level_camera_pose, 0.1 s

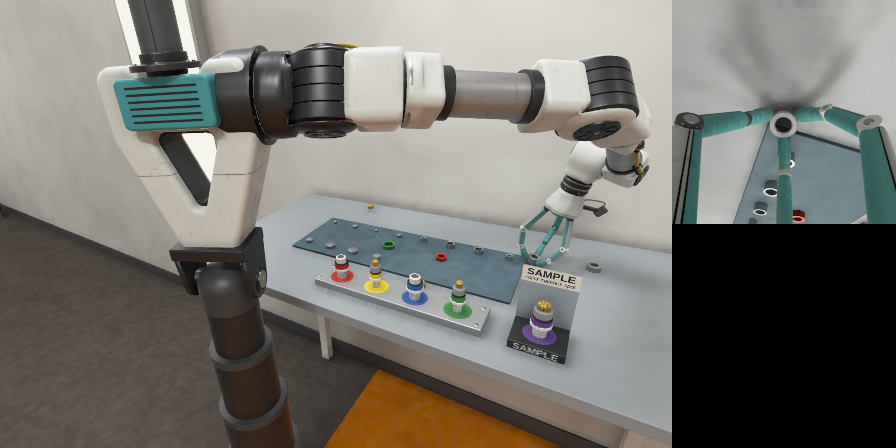R 485 543 869, -23 96 14, -70 -6 -72, 26, tips 0 -20 198, 16 10 199, -16 10 199. Base. Camera 561, -3 42 91, 100 8 0
R621636467477596514430494428026t500500500i500500500m500500500 B500500500

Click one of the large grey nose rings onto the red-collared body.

R621636467477596514430494428010t500523492i470482486m530481486
